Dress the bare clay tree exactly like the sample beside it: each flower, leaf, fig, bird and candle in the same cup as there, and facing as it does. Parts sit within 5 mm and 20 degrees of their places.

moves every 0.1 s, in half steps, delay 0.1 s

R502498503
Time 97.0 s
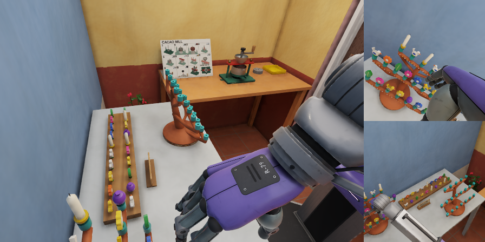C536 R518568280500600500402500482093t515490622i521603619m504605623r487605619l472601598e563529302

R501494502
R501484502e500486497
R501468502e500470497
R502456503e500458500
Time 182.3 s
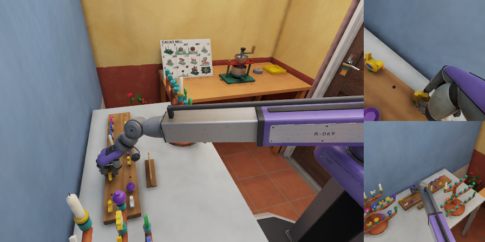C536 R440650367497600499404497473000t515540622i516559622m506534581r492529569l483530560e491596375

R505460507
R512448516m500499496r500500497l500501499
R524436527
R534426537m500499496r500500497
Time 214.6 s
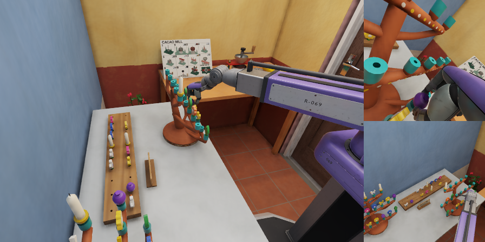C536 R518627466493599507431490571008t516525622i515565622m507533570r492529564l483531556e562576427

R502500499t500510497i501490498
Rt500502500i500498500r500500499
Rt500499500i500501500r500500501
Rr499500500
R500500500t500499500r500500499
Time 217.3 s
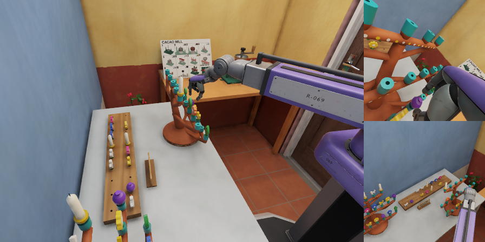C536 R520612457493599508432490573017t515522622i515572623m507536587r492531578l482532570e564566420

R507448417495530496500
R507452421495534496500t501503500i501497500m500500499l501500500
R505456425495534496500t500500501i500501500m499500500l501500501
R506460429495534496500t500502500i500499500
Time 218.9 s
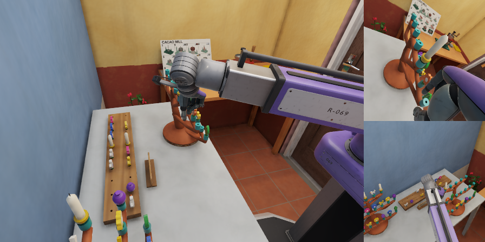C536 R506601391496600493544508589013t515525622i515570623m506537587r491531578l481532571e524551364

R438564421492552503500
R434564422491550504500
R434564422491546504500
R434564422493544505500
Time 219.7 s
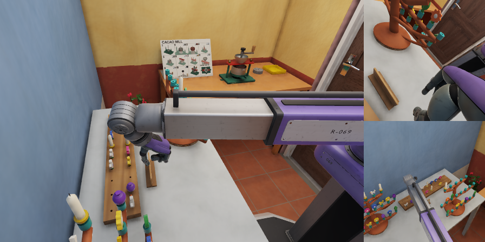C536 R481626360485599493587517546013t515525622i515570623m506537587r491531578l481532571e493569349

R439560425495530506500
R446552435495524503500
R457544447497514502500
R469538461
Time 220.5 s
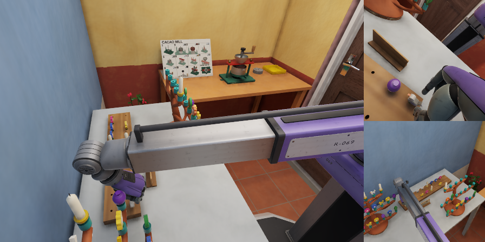C536 R464644341480598495594520526013t515525622i515570623m506537587r491531578l481532571e474585335

hold
hold
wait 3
R502496503
hold
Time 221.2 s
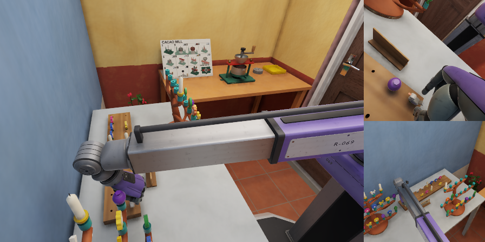C536 R464644341480598494594521526013t515525622i515570623m506537587r491531578l481532571e474586335

hold
hold
R504514502t500503500
R502530503t500504500i500498500
R501538502
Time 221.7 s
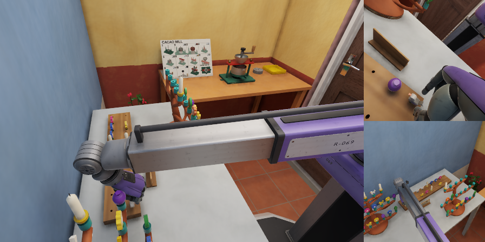C536 R464645341480598494594521526013t515525622i515570623m506537587r491531578l481532571e474587335

R500536500t499504500i500498500
R504528499i500498500
R503518500t500503501i500497500
R503508500t500503501
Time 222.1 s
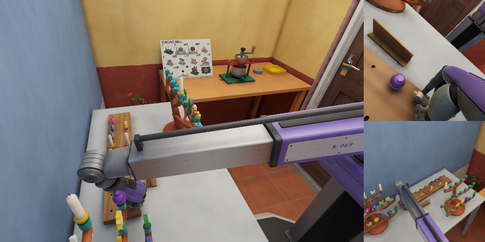C536 R464653341480598494594521526007t515530622i515567623m506537587r491531578l481532571e474593335

Rt500504500i500496499
Rt500505500i500496500
Rt500505500i500498500
Rt500504500i500501500
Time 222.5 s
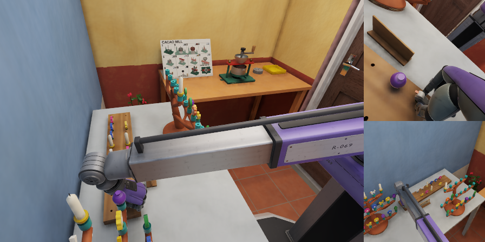C536 R464654341480598494594521526000t515534622i516563622m506537587r491531578l481532571e474595335

Rt501503498
Rt501507497i501494499m500499497r501499497l501500498
Rt502512495i502487497m500498496r501499496l502499496
Ri502486496m500498496r500499496
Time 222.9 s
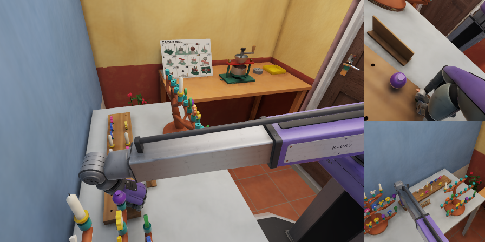C536 R465654341480598494594521526000t515537621i516564622m506536586r491531578l482532570e474594335

Rt501514495i502485496m500498496r500499496l502500496
Rm500498496r500499496l502500496
Rm500499496r500499496l501499496
Rm500499496r500499496l501499496
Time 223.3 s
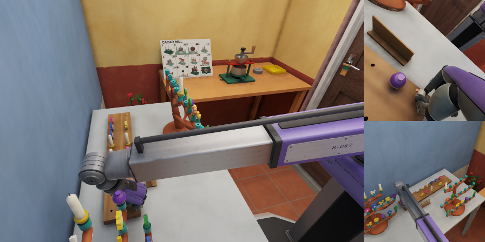C536 R465654341480598494594521526000t515538621i516562622m506534581r492530573l483531564e474595335

R501492502m500499496r500499496l500499496
R501484502m500499496r500499496
R501476502m500499496r500499496l500500498
R500468503m500499496r500500496
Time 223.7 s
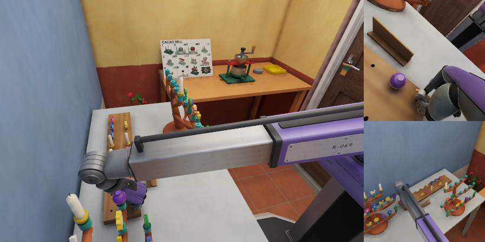C536 R465653341480598494594521526000t515539621i516563622m506533576r492528569l483530559e474593335

R502460513498498501500m501499496l501501499
R507450527500494503500
R514446547499480508500m500500497r500500497l500501499
R518446563493462515500
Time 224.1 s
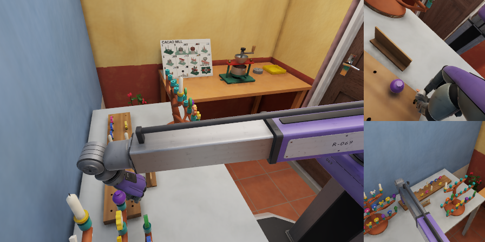C536 R465645344479598494594522528000t515539621i516563622m507532572r492528566l484530557e475587337

R521452574490452517500
R519452575490448517500
R518454576492444516500
R514452578494442512500
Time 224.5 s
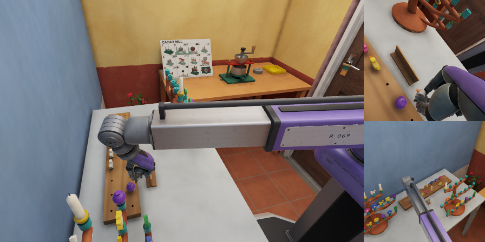C536 R468635357473594480578534553000t515539621i516563622m507532570r492528564l483531556e487576349

R513452579493442507500
R513456577495444503500
R512456572497444502500
R512456568501442502500
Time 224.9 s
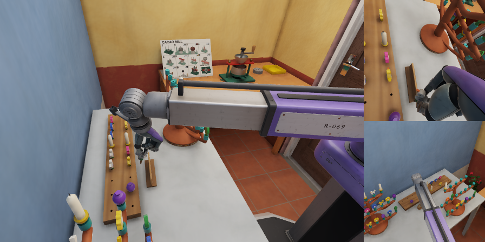C536 R471625373479591465548541577000t515539621i516563622m507532570r492528564l483531556e497567364

R510456569504442499500
R508458566507442500500
R508460563507442500500
R512460561508444501500
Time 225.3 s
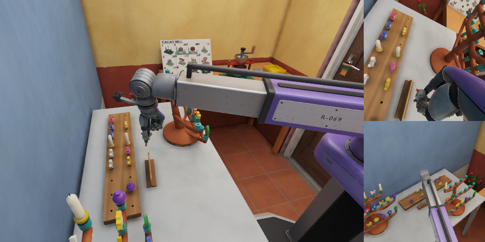C536 R473617387495592461513540591000t515539621i516563622m507532570r492528564l483531556e501560376

R512460565511444502500
R510458569512444503500
R509458567512444503500
R514460564511444505500
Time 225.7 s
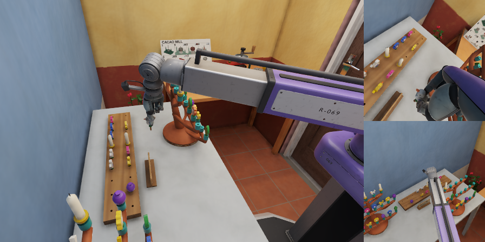C536 R476608402510595469470532590000t515539621i516563622m507532570r492528564l483531556e508552388

R515460558510444507500
R512456558510442507500
R509454560509442509500
R508456563506444508500
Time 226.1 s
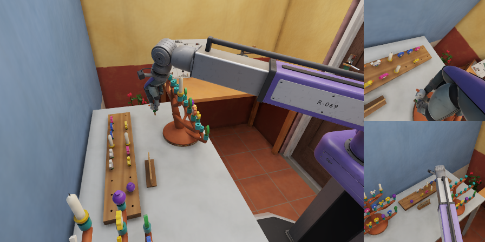C536 R479601414516597480439525575000t515539621i516563622m507532570r492528564l483531556e514548396

R511456566506444508500
R513456567506442508500
R516456567503442508500t502512496i503484496r500501498
R517458569503442508500
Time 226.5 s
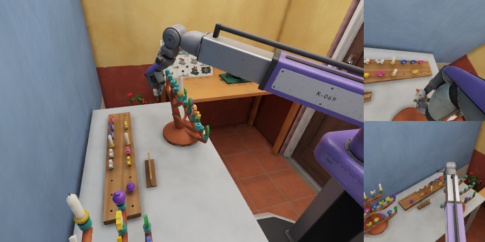C536 R480592427517598492413519545000t515539621i516563622m507532570r492528564l483531556e520541411

R519458570502442506500
R521462571503442505500t502515494i501487496
R524464574506444505500
R526464575511444505500
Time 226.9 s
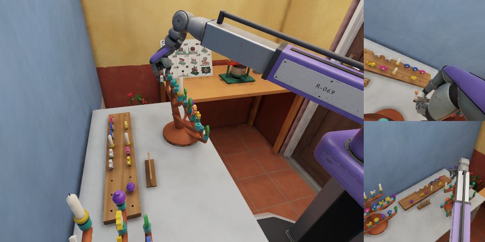C536 R484583442514599500401514506000t514537622i517561622m507532570r492529563l483531556e525534430

R525468573507456503500
R522474565497474500500
R519486550492490499500
R515498531492498499500
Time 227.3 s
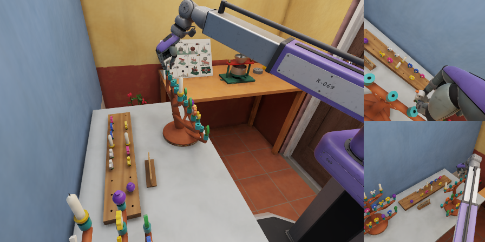C536 R489577457511599507404512476000t514538622i516562622m507532570r492529563l483531556e528529448

R509504513495502496500
R505502507
R503500500
hold
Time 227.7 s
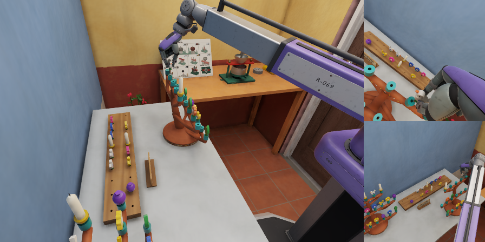C536 R491577462512599503404513475000t514538622i516562622m507532570r492529563l483531556e529529454

hold
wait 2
R500498497t503514494
hold
R500498497
